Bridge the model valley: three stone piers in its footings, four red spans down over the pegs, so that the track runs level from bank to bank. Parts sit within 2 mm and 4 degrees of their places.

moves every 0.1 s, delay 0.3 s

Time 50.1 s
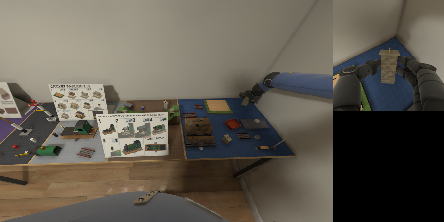C547 R677660431540573555581500441034t500472675i515528677m485529677e678543293

R500503498514508488500
R500504498514509487500
R499508498513509486500
R499509499512508486500
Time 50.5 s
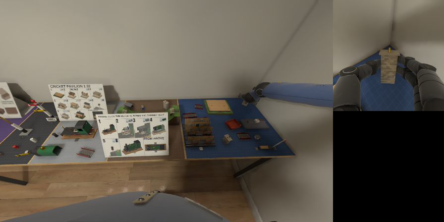C547 R678661431558553562573500431034t500472675i515528677m485529677e677549296

R499511500511507487500
R499511500510507489500
R499510499508506491500
R499508499506505492500
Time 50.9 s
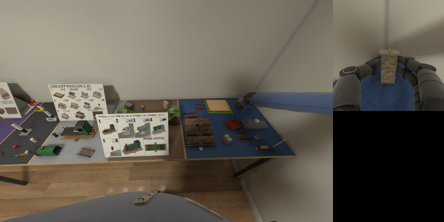C547 R679664431573530561564500423034t500472675i515528677m485529677e671558305

R498505499504503494500
R498503499502502496500
R498500499
hold
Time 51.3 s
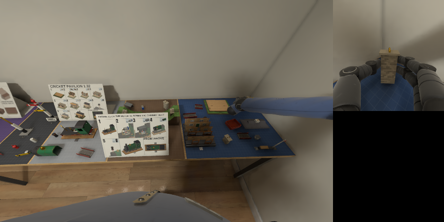C547 R679668431580517558559500419034t500472675i515528677m485529677e665566310

hold
hold
hold
R499498500
hold
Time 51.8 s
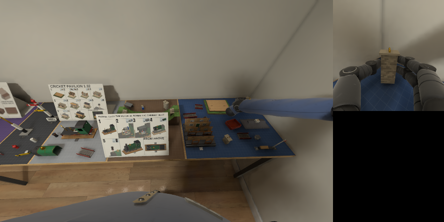C547 R679669431581515557558500419034t500472675i515528677m485529677e665568311

R499498500
R499498500
hold
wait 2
R498500498501500499500
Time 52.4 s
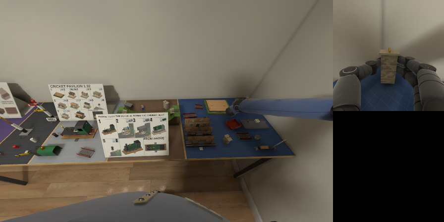C547 R679669431581515557558500419034t500472675i515528677m485529677e664568311

R497501498502500498500
R497502498502500497500
R498502499
R499502499501500499500
R499502499
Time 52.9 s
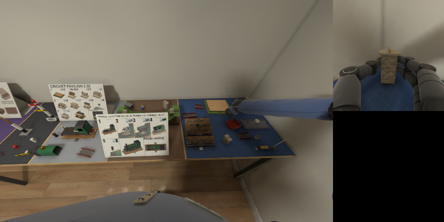C547 R678670431581512558558500419034t500472675i515528677m485529677e663568313

R499501499
R498501499
R498501499
R499502499
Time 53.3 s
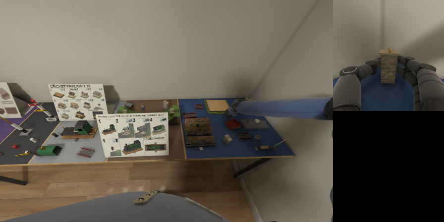C547 R678672431581511558558500419034t500472675i515528677m485529677e662569314

R499502499
R499498499t500521493i500482494
hold
hold
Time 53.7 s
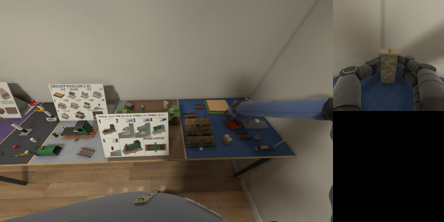C547 R678672431581510558558500419034t500472675i515528677m485529677e662570315

R499498500
hold
hold
Rt500515495i500487496m500487496
Rt500504499i500496499m500496499
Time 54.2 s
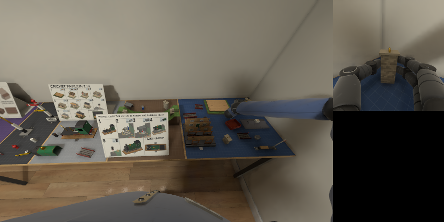C547 R678672431581511558558500419034t500472675i515528677m485528677e662569315

Rt500499500i500501500m500501500
Rt500498500i500502500m500502500
Rt500497500i500503500m500503500
Rt500496500i500504500m500504500
Rt500487500i500513500m500513500
Rm500511500
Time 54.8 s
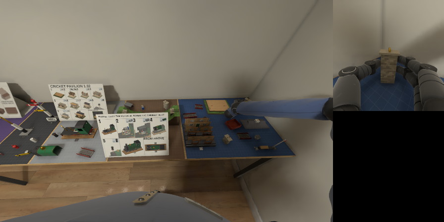C547 R678672431581511558558500419039t500469676i515531678m485531678e662569314

hold
Rt500496500
R498498498t500498501
R494497496
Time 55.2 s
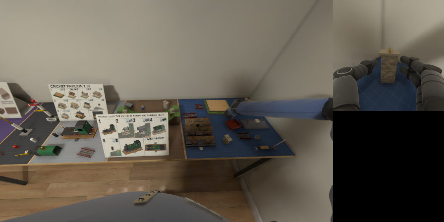C547 R678672431581511558558500419062t500457676i515542678m485542678e662569314

R490496493
R488495491499500502500
R488494491499499506500
R490492492500498511500
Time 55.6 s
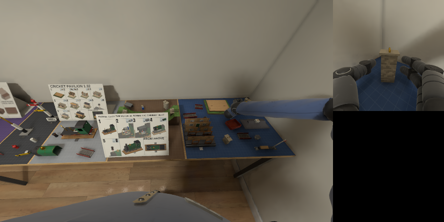C547 R677672429581511558558500419065t500455677i515543678m485543678e662570313

R491491493500498516500
R492491493500499518500
R493490494501500519500
R493489495502501520500
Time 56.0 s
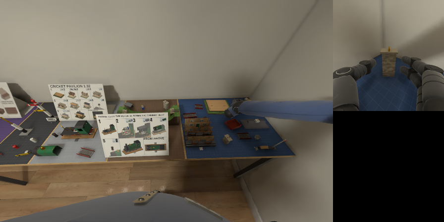C547 R672670426577523559559508420065t500455677i515543678m485543678e669568305

R494488496502502520500
R495487497501503520500
R496486497501504519500
R497486497501505519500
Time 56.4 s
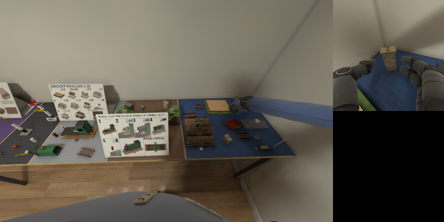C547 R669667424569543558552526419065t500455677i515543678m485543678e677572292

R498487498501505519500
R499487499500506519500
R500486500500508518500
R499486501500509518500
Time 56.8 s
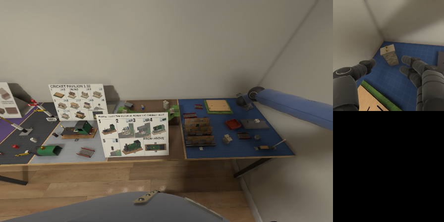C547 R668662423558560555538540417065t500455677i515543678m485543678e680576286

R500488501499509518500
R501488501498510517500
R502488502498510517500
R503488503498511516500
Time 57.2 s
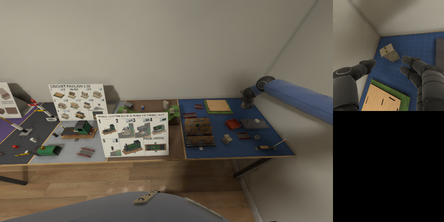C547 R668658424545575548512548413065t500455677i515544678m485543678e681575286

R505489503497512515500
R505490504496512515500
R506491505496513515500
R506492505496514514500e490491519
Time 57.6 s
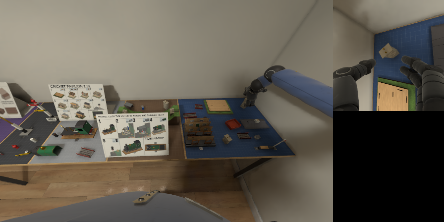C547 R670654425535585540490546412065t500455677i515544678m485543678e679574289

R506494505495514513500t500505500i500496501m500496501e489481522
R506494505494514512500e487474525
R507494505494514511500i500495500m500496500e485475526
R507495506494515511500t500506499i500495499m500495499e481477530
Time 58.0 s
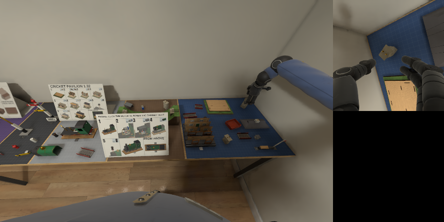C547 R672652427523593529464536414064t500456677i515543678m485542678e675569296

R507496505493515510500t500501500i500499500m500499500e477478533
R507497506493515509500e473479537
R507498506493515508500e469481538
R506498505493514507500e466486540
